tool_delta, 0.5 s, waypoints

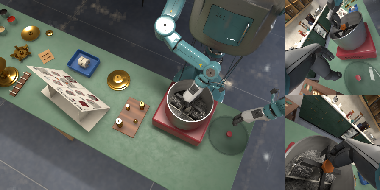R 210 1105 442, -2 100 -2, -82 -2 -57, 0, tips 28 51 117, 26 56 126, 6 52 124. L 454 1077 339, 0 100 0, 99 0 16, 56, tips 15 -11 124, 21 -82 125, 4 -82 125. Base. Camera 1360, -1 92 40, 100 2 0

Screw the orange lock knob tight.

R501497469502499498500t493517492i493475487m499490494 L501500500500500500499t500499500i500501500m500500500 B500500500
